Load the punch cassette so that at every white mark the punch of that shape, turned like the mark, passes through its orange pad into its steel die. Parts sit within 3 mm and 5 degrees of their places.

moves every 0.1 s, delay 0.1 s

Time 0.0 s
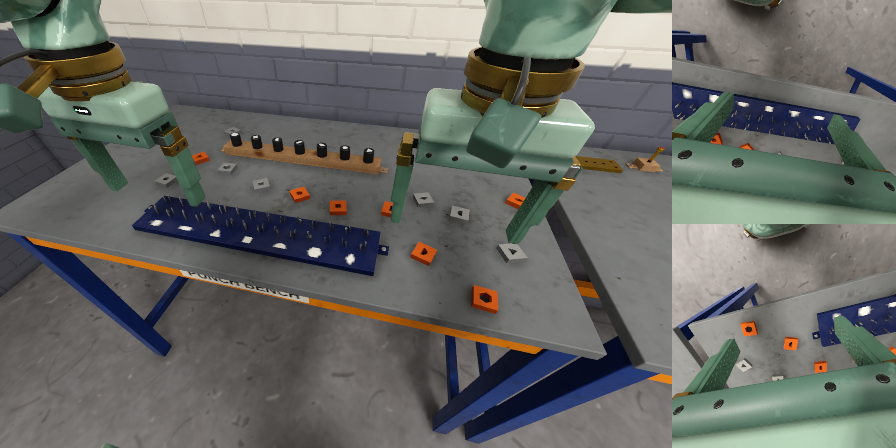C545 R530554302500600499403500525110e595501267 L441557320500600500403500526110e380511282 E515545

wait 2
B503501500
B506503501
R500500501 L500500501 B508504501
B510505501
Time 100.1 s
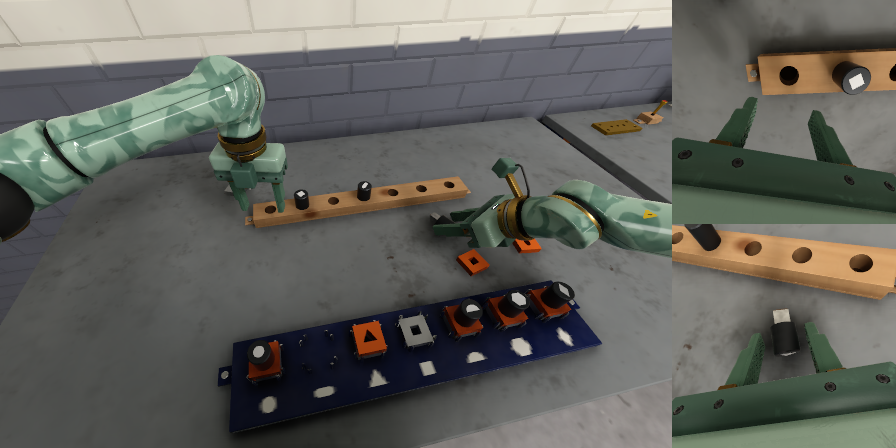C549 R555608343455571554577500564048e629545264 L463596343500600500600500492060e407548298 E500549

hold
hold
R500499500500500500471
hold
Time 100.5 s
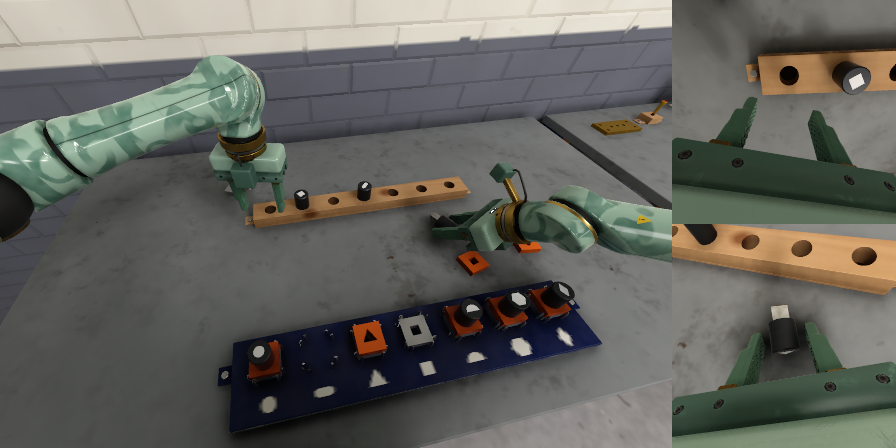C549 R555609343455571554577500564048e629545264 L463596343500600500600500492060e407548298 E500549

hold
hold
R500497499
R500489499
R500482500499500499500e500488501
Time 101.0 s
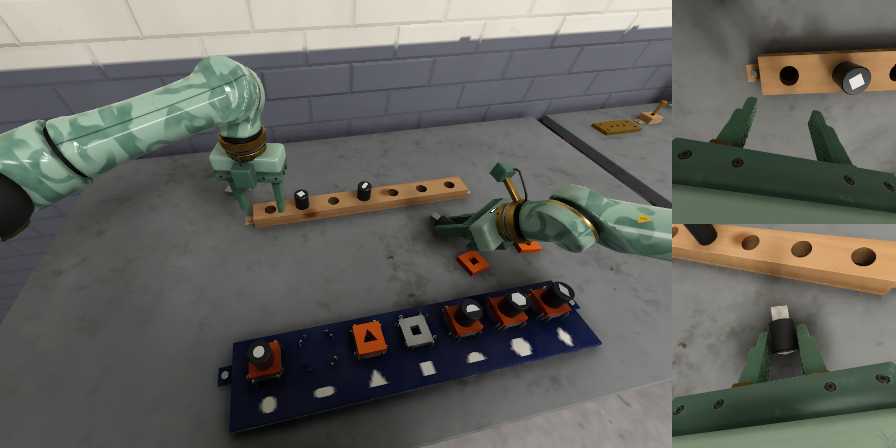C549 R555608343455571554577500564029e629545264 L463596343500600500600500492060e407548298 E500549

R502479501494499495500
R504483501487497489500
R507492501479495482500
R508497501474494477500
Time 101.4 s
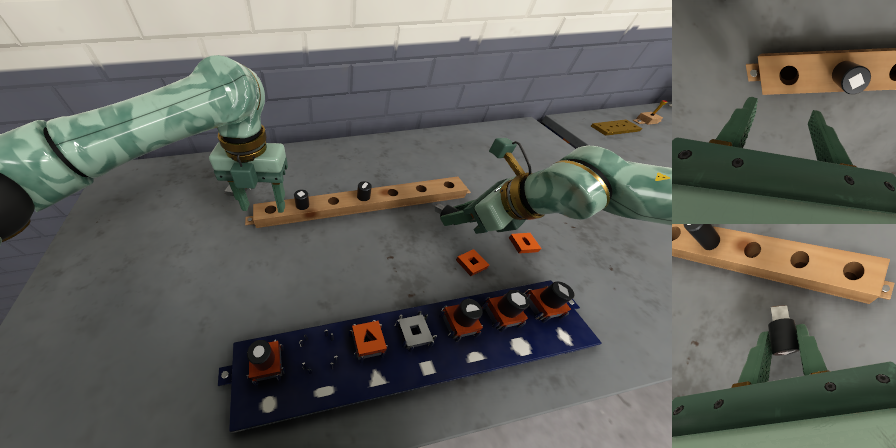C549 R556601343463582543575500566029e627538267 L463596343500600500600500492060e407548299 E500549

R510498500472494474500
R511497500473494473500
R511496501473494472500
R512495501474494472500
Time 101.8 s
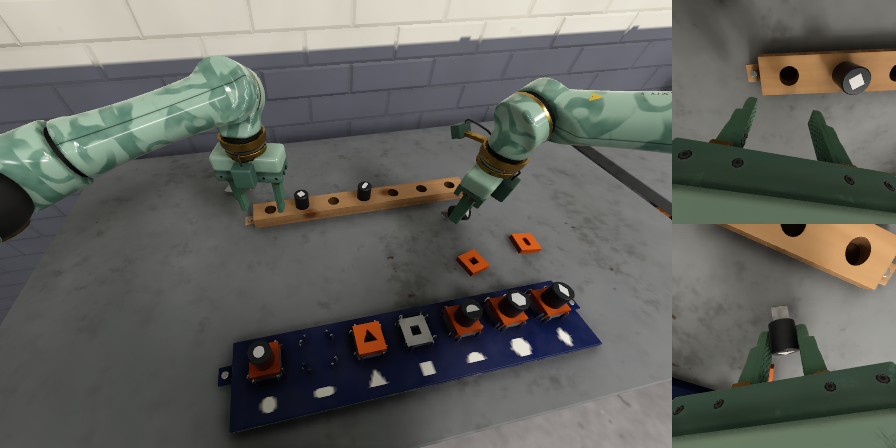C549 R561601344501600499568500573029e605525290 L463596343500600500600500492060e407548298 E500549

R512494502475493471500
R512494503477494471500e430505530
R511493503479494473500e435519525
R509495502482495477500e444524517
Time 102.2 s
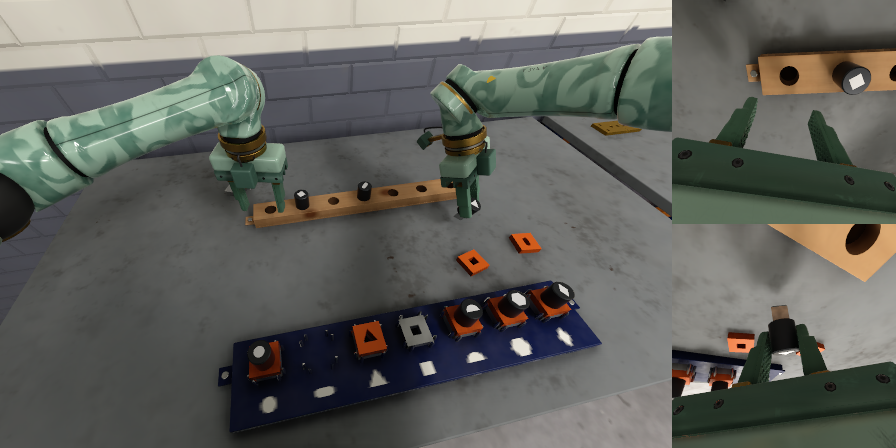C549 R566599345536588471562500578029e583523300 L463596343500600500600500492060e407548298 E500549

R506497501486496481500e454524510
R503498501491498487500e468521505
R502499500496499494500
hold
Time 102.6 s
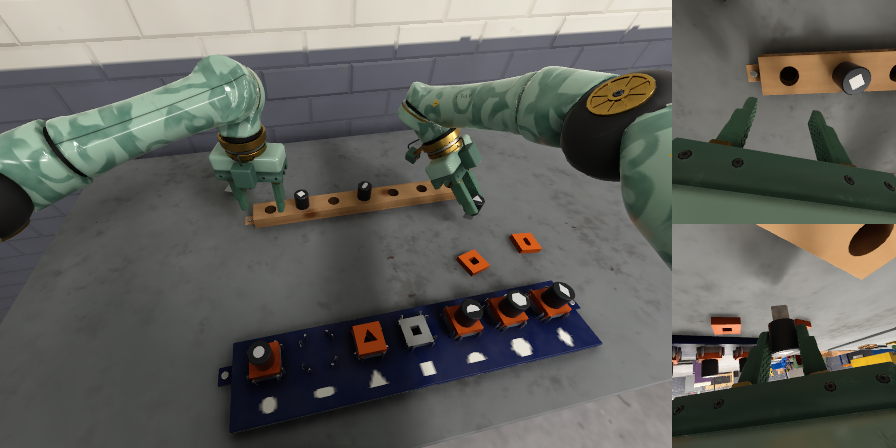C549 R568597346557571459558500581029e565532305 L463596343500600500600500492060e407548298 E500549

hold
hold
hold
R500502499
R500506499
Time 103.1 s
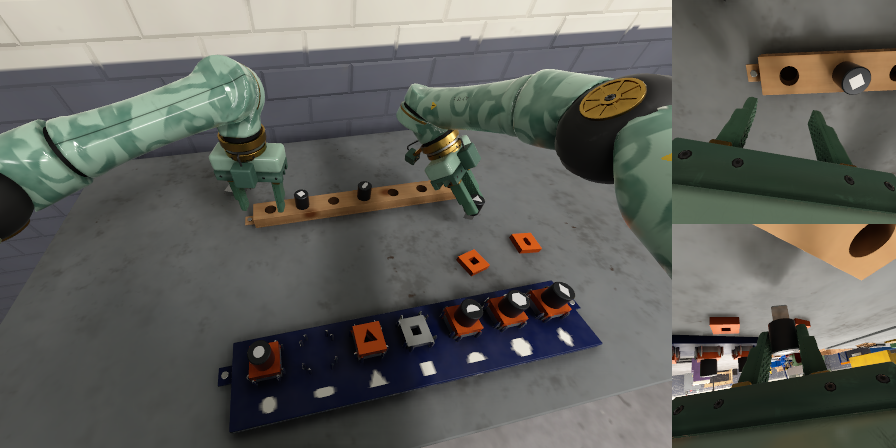C549 R568597346557571459558500581029e564533305 L463596343500600500600500492060e407548298 E500549

R500509499
R499509499
R499505500
hold
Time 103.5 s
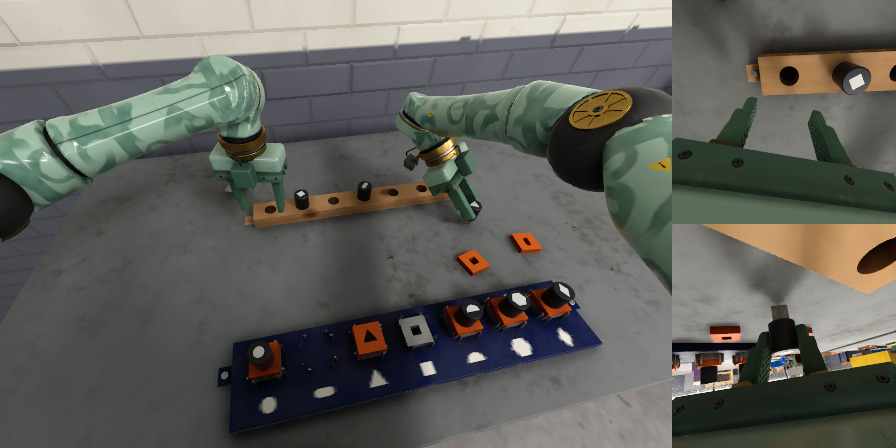C549 R568601346557571459558500581029e563536305 L463596343500600500600500492060e407548298 E500549

hold
R500499499
hold
R500500499500500499500
R500501499
R500502499
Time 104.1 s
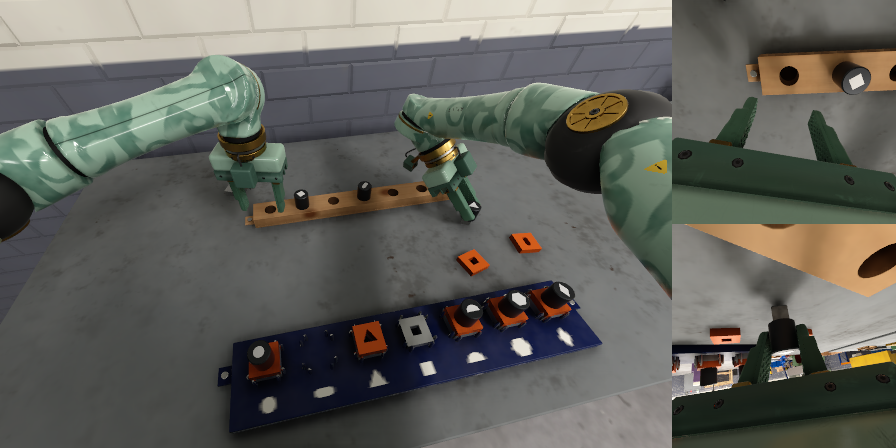C549 R568602346557571459558500581029e563536305 L463596343500600500600500492060e407548298 E500549

R500502500
R500499499
hold
hold
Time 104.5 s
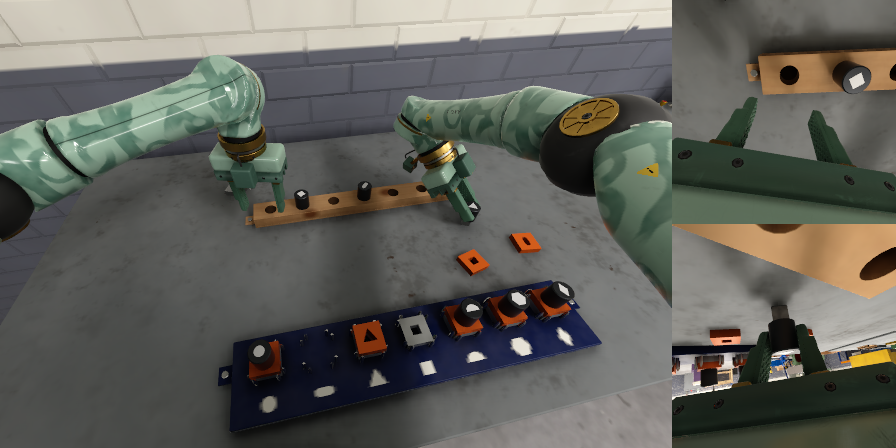C549 R568602346558570459558500581029e562537306 L463596343500600500600500492060e407548299 E500549

hold
hold
R500499500
R500499500500500500523
hold
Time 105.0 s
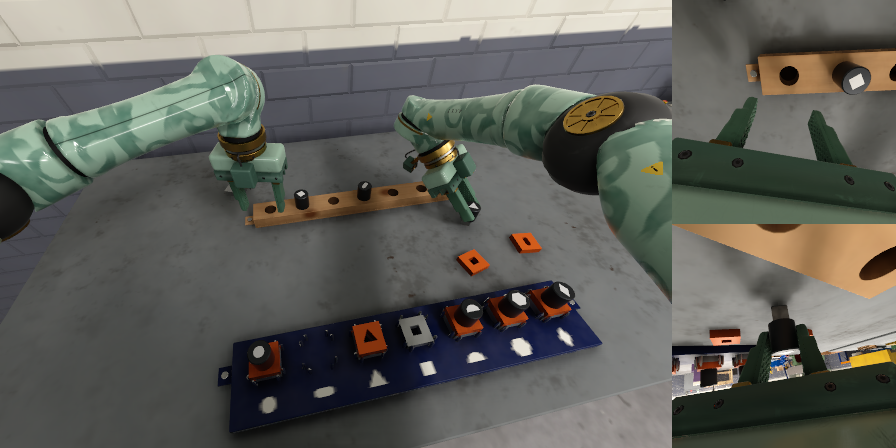C549 R568602346558571459558500581031e563537305 L463596343500600500600500492060e407548298 E500549

hold
hold
R500499499
R500493499
R500486500500500501500e507492498
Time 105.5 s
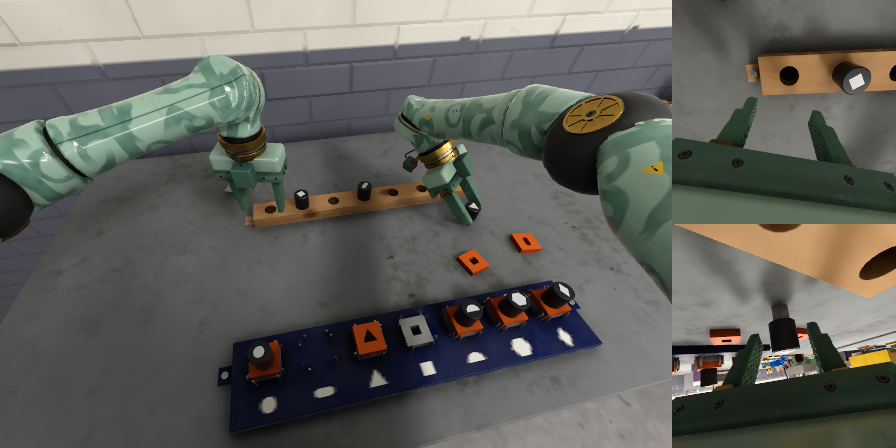C549 R568602346558571459558500581052e563537305 L463596343500600500600500492060e407548298 E500549

R500481500502499503500
R501481500505497507500
R501488500510493515500
R500496500514490522500
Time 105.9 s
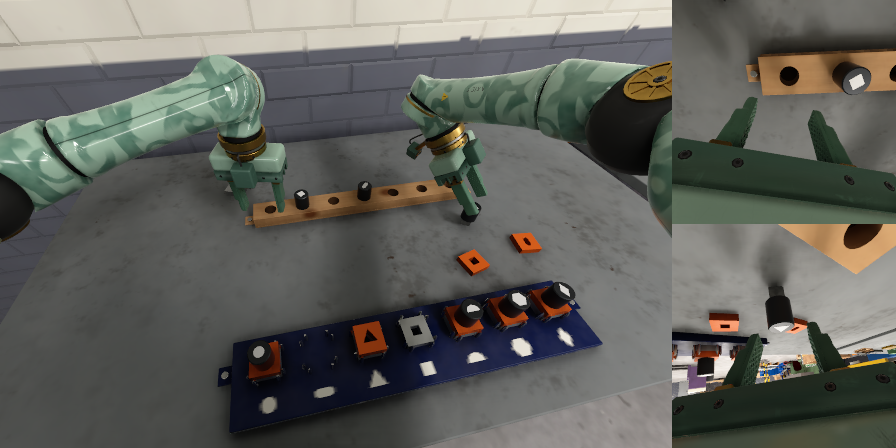C549 R569595346553577465555500584052e569530304 L463596343500600500600500492060e407548298 E500549

R500499501515490526500
R499499501514490527500
R498499500512490525500
R498499500510491523500
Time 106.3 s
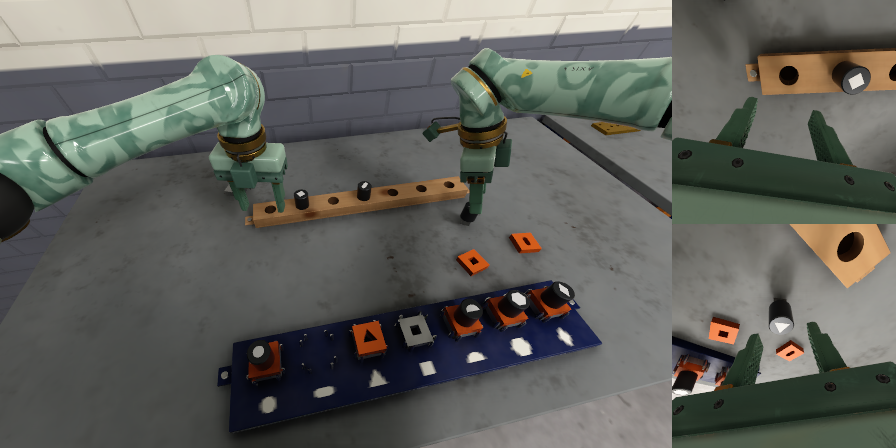C549 R568594346524596489541500591052e595527296 L463596343500600500600500492060e407548298 E500549

R499499500507493519500
R500500499505495513500
R500500499503497507500
hold
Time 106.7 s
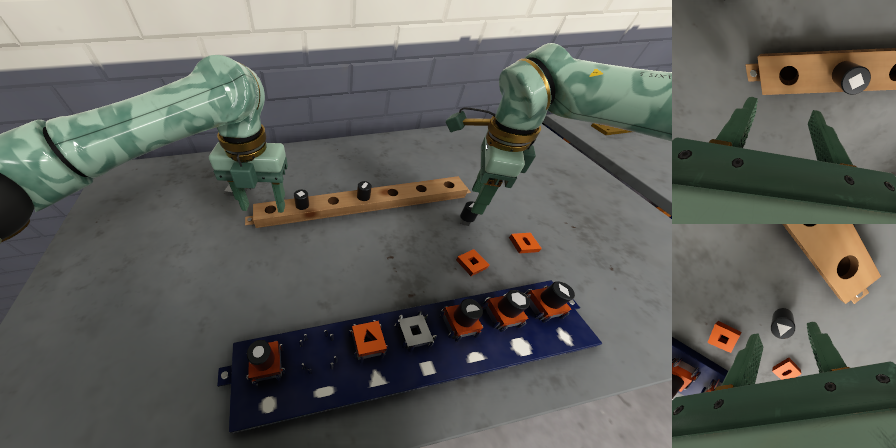C549 R568594346501600500532500595052e609531288 L463596343500600500600500492060e407548298 E500549

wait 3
R500500499
hold
R500500499
R500500499
hold
hold
R499502500
